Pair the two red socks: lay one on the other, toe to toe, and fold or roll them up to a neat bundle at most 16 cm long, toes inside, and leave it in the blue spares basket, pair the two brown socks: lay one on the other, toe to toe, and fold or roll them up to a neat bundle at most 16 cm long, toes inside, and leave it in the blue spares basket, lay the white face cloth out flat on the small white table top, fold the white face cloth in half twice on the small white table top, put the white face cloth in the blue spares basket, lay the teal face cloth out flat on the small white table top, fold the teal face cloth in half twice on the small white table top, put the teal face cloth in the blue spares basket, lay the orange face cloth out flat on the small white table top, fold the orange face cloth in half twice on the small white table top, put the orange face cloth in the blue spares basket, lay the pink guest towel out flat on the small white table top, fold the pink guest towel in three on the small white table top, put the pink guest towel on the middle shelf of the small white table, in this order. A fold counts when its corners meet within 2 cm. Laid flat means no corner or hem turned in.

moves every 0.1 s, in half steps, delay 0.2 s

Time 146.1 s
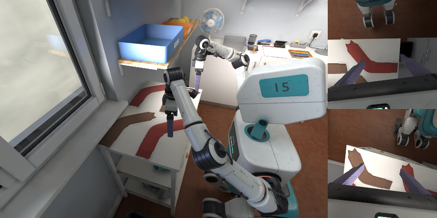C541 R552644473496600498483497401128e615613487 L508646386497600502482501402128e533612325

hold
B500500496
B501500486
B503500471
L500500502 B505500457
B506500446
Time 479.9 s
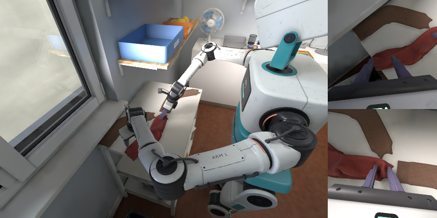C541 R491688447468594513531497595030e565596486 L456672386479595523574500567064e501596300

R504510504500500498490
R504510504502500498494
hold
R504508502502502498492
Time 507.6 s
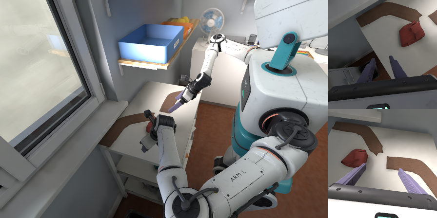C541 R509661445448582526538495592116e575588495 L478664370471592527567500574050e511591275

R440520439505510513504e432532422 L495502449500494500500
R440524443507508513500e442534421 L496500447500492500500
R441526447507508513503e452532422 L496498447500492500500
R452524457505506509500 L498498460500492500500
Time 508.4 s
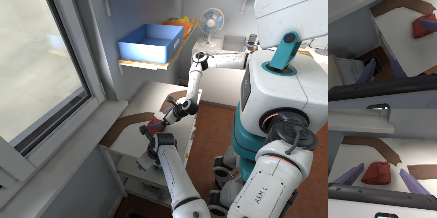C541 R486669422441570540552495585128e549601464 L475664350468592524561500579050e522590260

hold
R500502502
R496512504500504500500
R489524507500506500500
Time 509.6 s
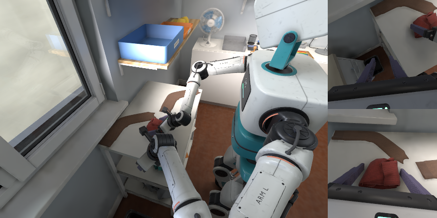C541 R480686424443570543556495583128e549610457 L475664349468592524561500579050e523590260

R500500500
hold
R500500500500500500492
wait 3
R500500500500500500485
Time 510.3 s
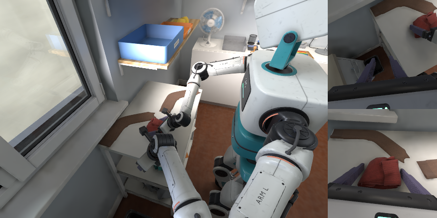C541 R480687424443570543556495583128e549612457 L475664349468592524561500579050e523590260

hold
R500500500500500500485
hold
hold
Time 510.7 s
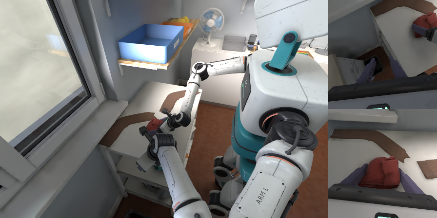C541 R480687424443570543556495583095e549612457 L475664349468592524561500579050e523590260

hold
R500500500500500500490
R500500500500500500490
R500500500500500500494
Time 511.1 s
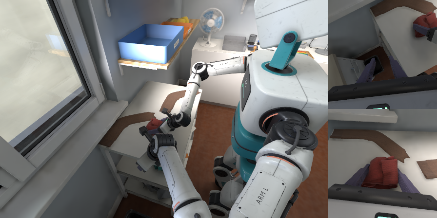C541 R480687424443570543556495583081e549612457 L475664349468592524561500579050e523590260

hold
hold
hold
R500500500500500500490
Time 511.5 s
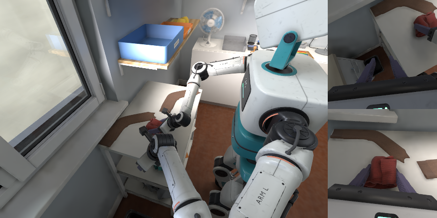C541 R480687424443570543556495583074e549612457 L475664349468592524561500579050e523590260

R500500500500500500490
R500500500500500500497
hold
hold
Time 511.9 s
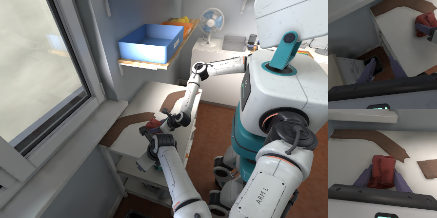C541 R480687424443570543556495583064e549612457 L475664349468592524561500579050e523590260

hold
hold
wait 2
R500500500500500500490
R500500500500500500490
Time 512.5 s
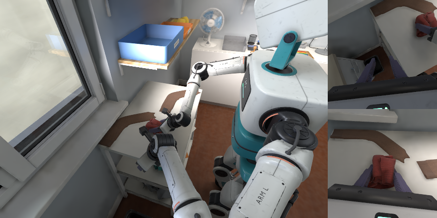C541 R480687424443570543556495583062e549612457 L475664349468592524561500579050e523590260

R500500500500500500497
hold
hold
hold
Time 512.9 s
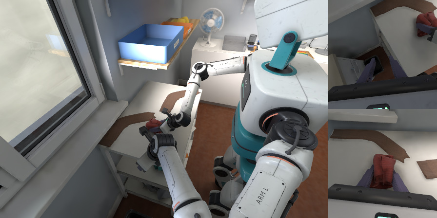C541 R480687424443570543556495583052e549612457 L475664349468592524561500579050e523590260

R500500500500500500490
hold
R500500500500500500497
hold
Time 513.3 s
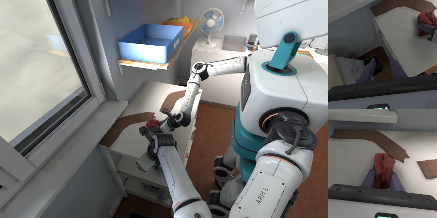C541 R480687424443570543556495583040e549612457 L475664349468592524561500579050e523590260

hold
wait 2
R500488500
R500474500498500502504
R500462502500500504500e497474514
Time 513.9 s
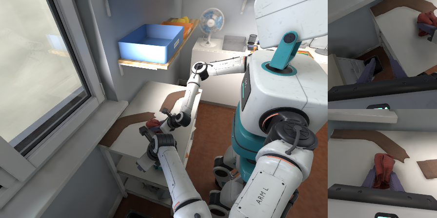C541 R480686424443570543556495583037e549612457 L475664349468592524561500579050e523590260

R502454502
R502450500502500502497
R502452500502500502500
R502462502502500502496
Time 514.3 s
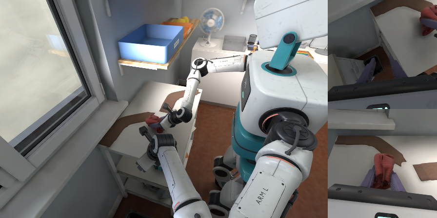C541 R480677424441569543556497583041e548607459 L475664349468592524561500579050e523590260

R502472502
R502486500
R500496500
hold
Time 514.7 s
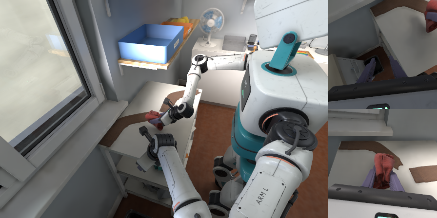C541 R481670424440567543556497583038e548603461 L475664349468592524561500579050e523590260

hold
hold
hold
R500500500500500500494
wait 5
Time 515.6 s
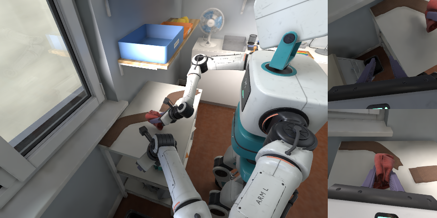C541 R481670424440567543556496583032e548602461 L475664349468592524561500579050e523590260

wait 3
R499476506502498502500
R501450510
R500428514502498502500
R498418516502496504500e505446525
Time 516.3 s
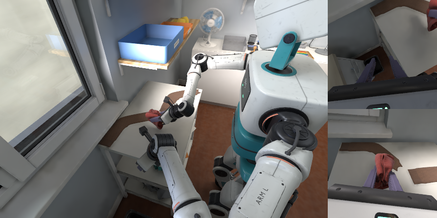C541 R481666425439566543555496583032e548601462 L475665349468592524561500579050e523590260

R496410518504496504500e507442525
R494408519504498504500
R492408519504498504500
R492406517504496504500
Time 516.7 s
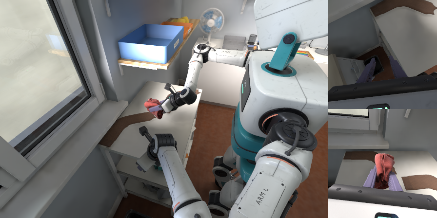C541 R480648428436564543553496585032e550591468 L475665349468592524561500579050e523590260

R495404513502496504500
R497402510502498504500e515448514
R495402508504498504500e515446512
R493404511504496504500e517450510
